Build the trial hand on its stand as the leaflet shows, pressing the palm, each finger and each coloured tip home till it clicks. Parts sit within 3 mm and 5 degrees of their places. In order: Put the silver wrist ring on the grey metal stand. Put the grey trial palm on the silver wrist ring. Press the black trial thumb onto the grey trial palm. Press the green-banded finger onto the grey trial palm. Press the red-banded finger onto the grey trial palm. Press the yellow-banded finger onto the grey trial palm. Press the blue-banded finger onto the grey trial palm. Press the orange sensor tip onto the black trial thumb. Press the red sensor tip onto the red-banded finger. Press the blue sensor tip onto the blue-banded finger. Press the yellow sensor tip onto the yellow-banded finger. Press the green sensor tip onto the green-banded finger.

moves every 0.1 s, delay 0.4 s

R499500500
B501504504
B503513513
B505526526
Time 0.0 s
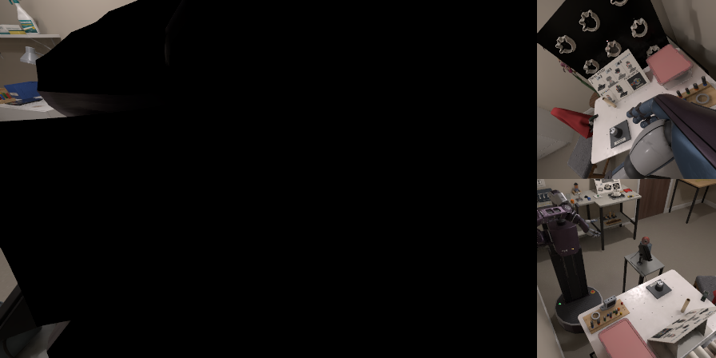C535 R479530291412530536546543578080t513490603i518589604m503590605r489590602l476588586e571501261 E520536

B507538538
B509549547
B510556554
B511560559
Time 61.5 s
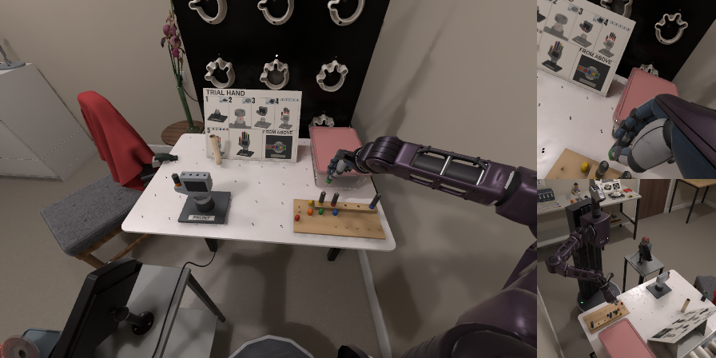C546 R547608359466594506516500599009t513528604i520549605m505551605r492535548l482534543e607559284 E486546

R445487501500491500500
R445488500500490501500e468495528
R445489500501490501500e466494526
R445490501501491500500e463494524
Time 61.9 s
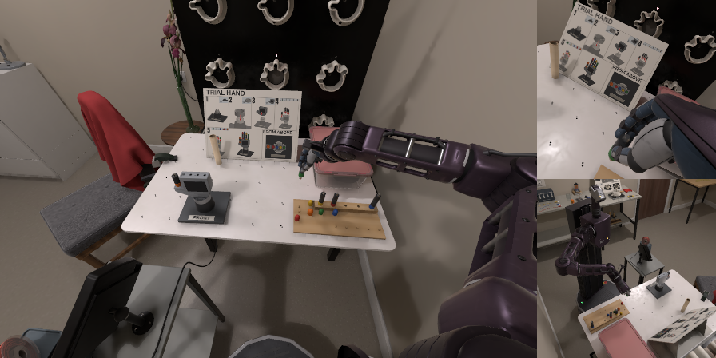C546 R525602359466594501502500600009t513528604i520549605m505551605r492535547l482534543e598557296 E486546

R444491501500491500500
R444492501500491500500
R444493500501491500500
R445494500501491500500
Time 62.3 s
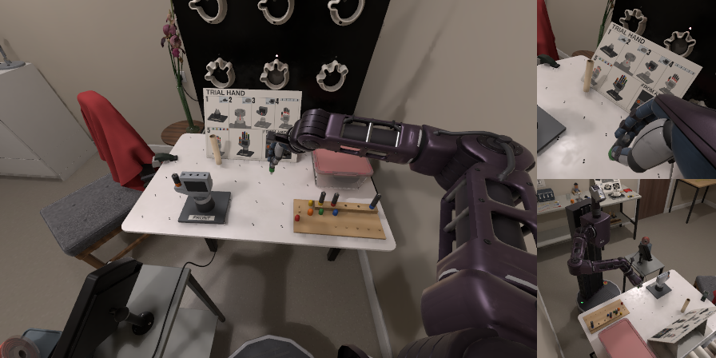C546 R499597359466594495486500599009t513528604i520549605m505551605r492535547l482534543e580555311 E486546

R445496500500491501500e455498512
R444499500500491501500e453498509
R449504500501492500500
R460510500501494500500i499494498r500501500l500501500
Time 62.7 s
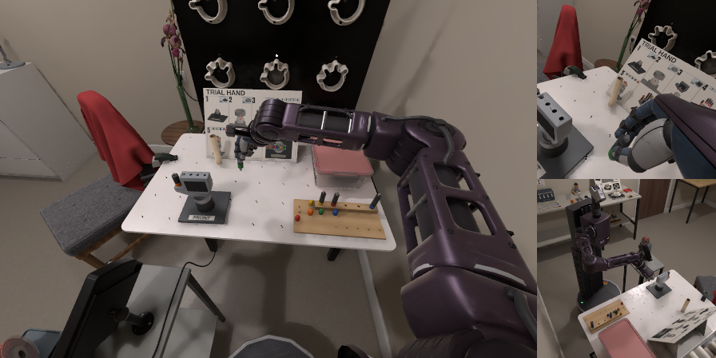C546 R476594359467594491473500596009t513528604i520549605m505551605r492535547l482534543e561554318 E486546

R475510500
R489506499
hold
hold
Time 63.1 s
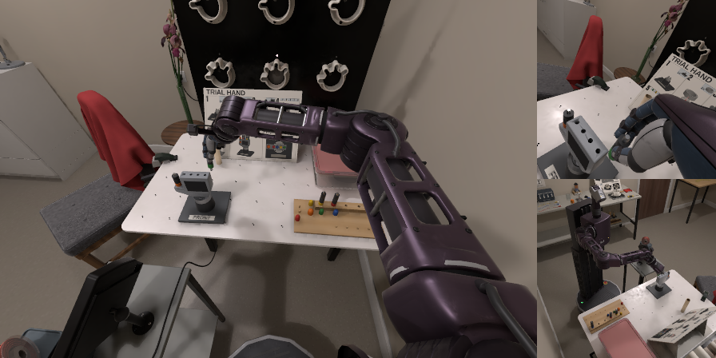C546 R458595359468594487463500593009t513528604i520549605m505551605r492535547l482534543e547554321 E486546

hold
hold
R500500499
hold
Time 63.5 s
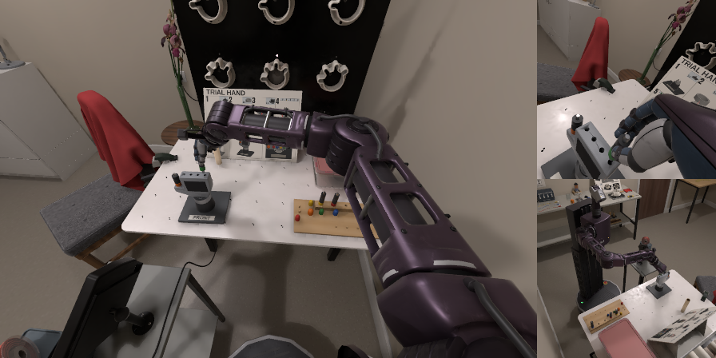C546 R453597359468594487462500592009t513528604i520549605m506551605r492536547l482535543e540556321 E486546

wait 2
R500501497502500498500
R500502496503500497500
R499502497
R499502498
R499503499500500499500
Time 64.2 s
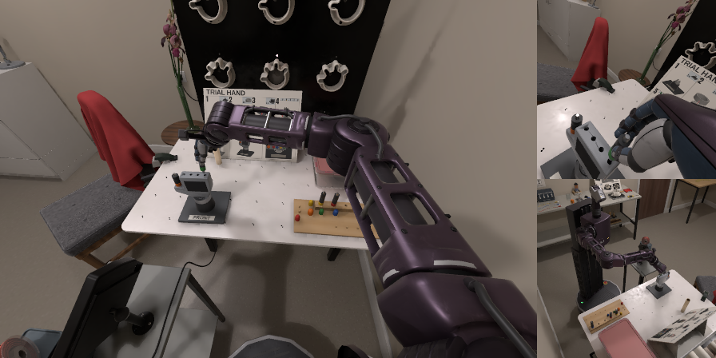C546 R453597359468594487462500592009t513528604i520549605m506551605r492536547l482535543e541556321 E486546

R499504499
R499504498
R499504498
R500503499
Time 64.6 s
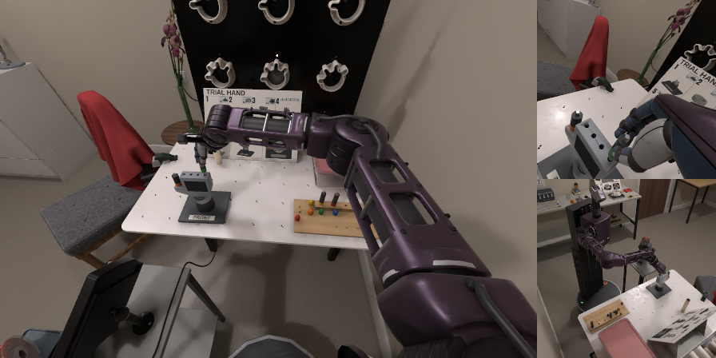C546 R454599359470595489462499592009t513528604i520549605m506551605r492536547l482535543e540556321 E486546

hold
hold
hold
R499503498t503519492i498491497m499490495
